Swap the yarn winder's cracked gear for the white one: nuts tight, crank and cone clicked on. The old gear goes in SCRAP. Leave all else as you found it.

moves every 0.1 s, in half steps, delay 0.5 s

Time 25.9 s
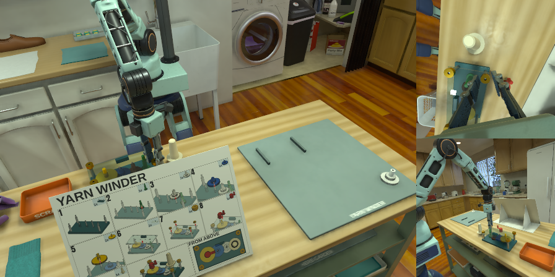C538 R445665435500600500571500430035e415537495

R500500500500610500500
R500500500500610500500
R500500500500610500500
R500500500500610500500
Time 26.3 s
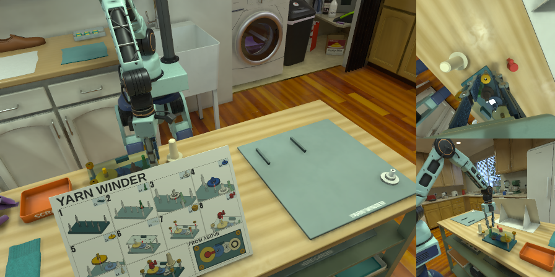C538 R445665435501600501496501400035e422536497

R498500499500608500500
R500500500500608500500
R502500501500608500500
R500500500500610500500
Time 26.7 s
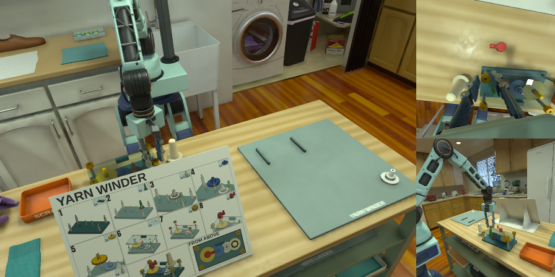C538 R445665435500600500423501437035e430535498

R500500500500610500500
R500502500502610501500
R500502500502610501500
R500500500499608502500
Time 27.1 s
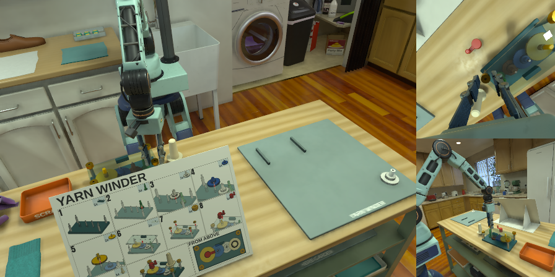C538 R444665435501600500401501515035e436535499

R500500500499610502500
R500500500500610500500
R500500500500610500500
R499498502500610500500
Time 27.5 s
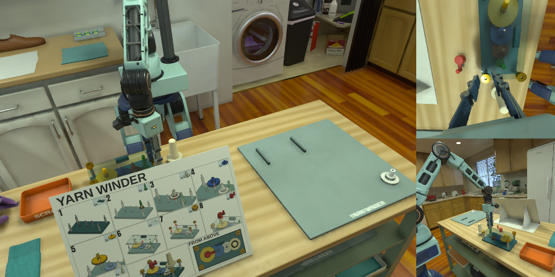C538 R444665435501600500445500584035e443536500

R500500500500610500500
R500502500499612502500
R500500500499608502500
R500500500500602500500
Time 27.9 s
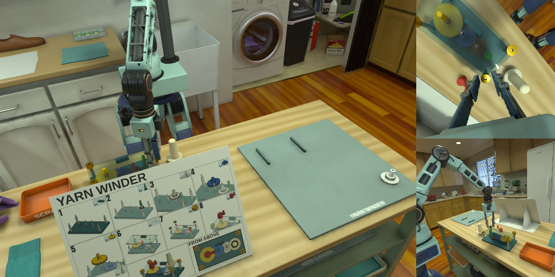C538 R444665435500600500525500597035e451538502

R500500500500564500500
hold
R500500500500502500500
hold
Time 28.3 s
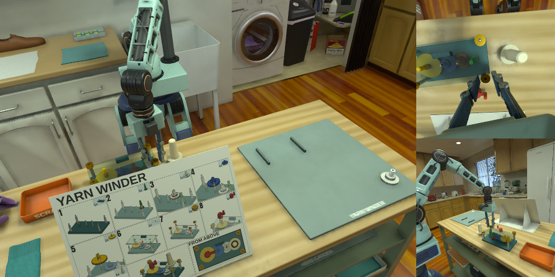C538 R444665435500600500589500546035e459540503

R500500500500500500481
hold
hold
hold
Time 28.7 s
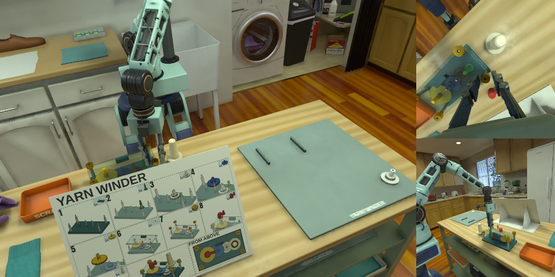C538 R445665435500600500600500499035e464543504

hold
hold
R500500500500492500500
R500500500500452500490
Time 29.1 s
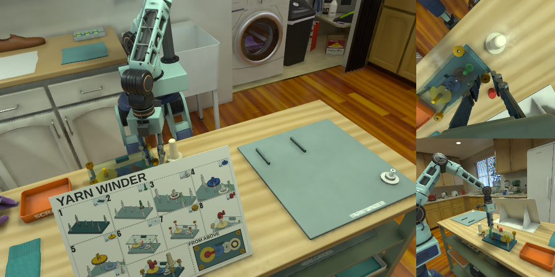C538 R445665435500600500600500498028e464543504

R500500500500412500500
R500500500500394500500
R502500501500392500500
R502500499500388500500
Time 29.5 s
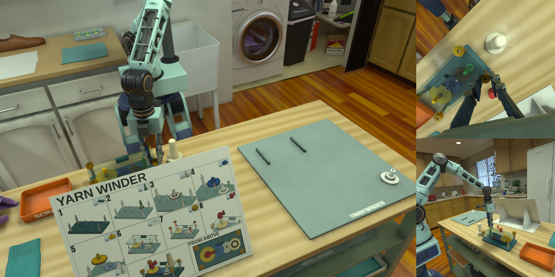C538 R444665435500600500600500498024e464543504

R502500499501392498500
R502500499501388498500
R502500501501390498500
R502502501500390500500
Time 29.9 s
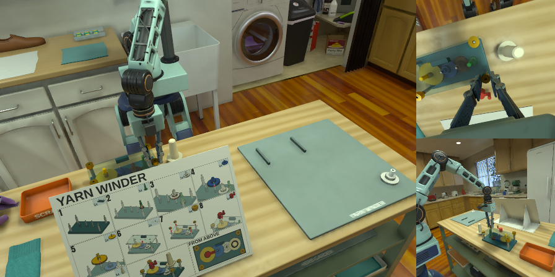C538 R444665435499600500586501551023e458540503

R500502500500392500500
R500502500502392499500
R500502500502390499500
R500502500500390500500
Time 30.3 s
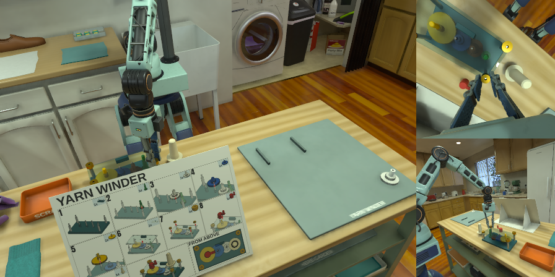C538 R444665435499600499519501598023e450537502

R500500500500392500500
R500500500501392498500
R500500500502390499500
R502500501500390500500
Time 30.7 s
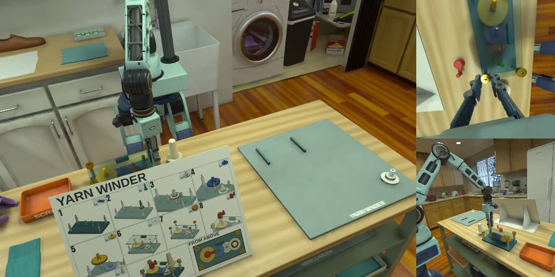C538 R444665435500600499440500580023e443536501

R502500501500390500500
R500500500500388500500
R500500500500390500500
R500500500500390500500
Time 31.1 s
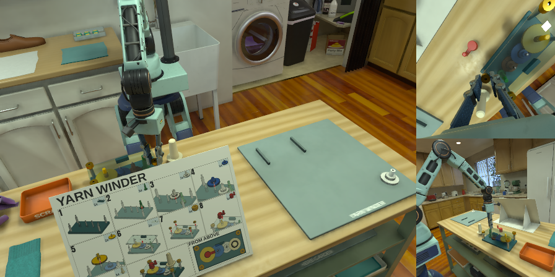C538 R444665435500600500400500509023e436535500

R500500500500388500500
R500500500500390500500
R500500500500388500500
R500500500500390500500
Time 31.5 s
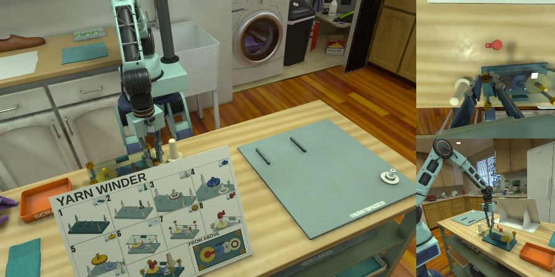C538 R445664435500600500427500432023e429535498

R500502500501390498500
R500502500502392499500
R500502500500392500500
R500502500500390500500
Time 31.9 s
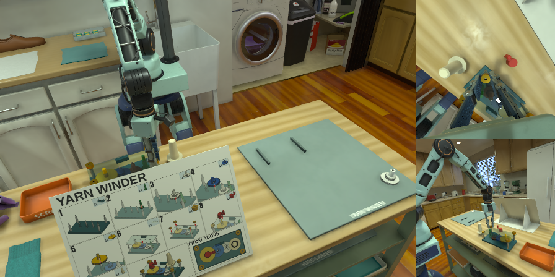C538 R445664435500600500502500400023e422536497

R500502500500388500500
R500502500500390500500
R501502498500400500500
R501502498500436500500
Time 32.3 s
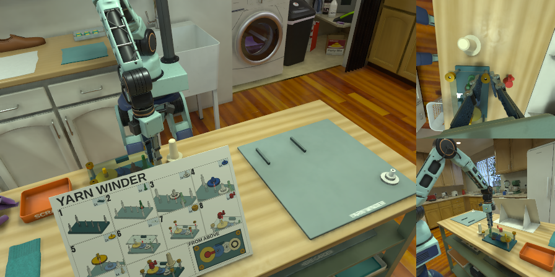C538 R444664435500600500575500434023e415537495

R501502498500478500500
hold
hold
R501502498500502500514
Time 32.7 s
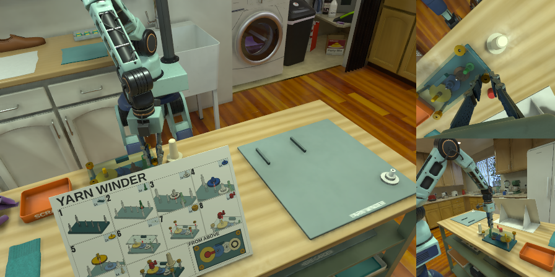C538 R444664435499600500599501511023e407540494

R501502498500502500512
hold
hold
R499500502500508500500
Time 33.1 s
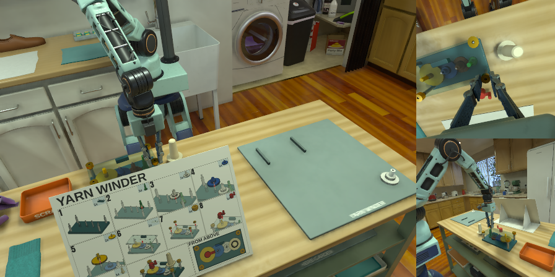C538 R444664435500600500592501540023e404541493

R499500502500548500500
R500500500500588500500
R502500499500606500500
R502500501500608500500
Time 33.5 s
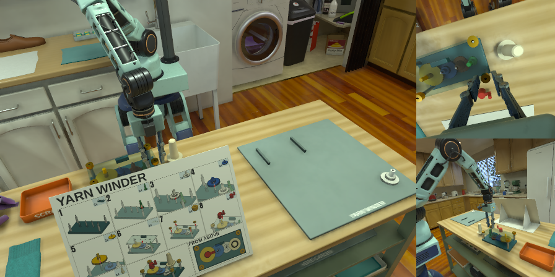C538 R444665435500600500592501540036e405541493

R500498500500612500500
R500498500500610500500
R500500500500610500500
R500500500500610500500
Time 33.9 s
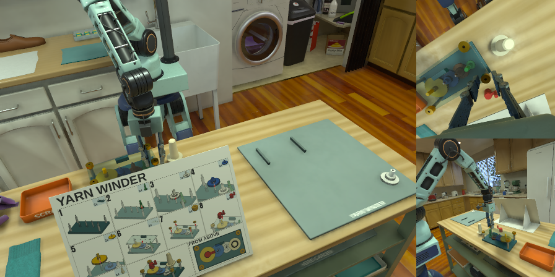C538 R444665435500600500600500505036e408540494

R500500500500610500500
R500500500500608500500
R500500500500610500500
R500500500500612500500
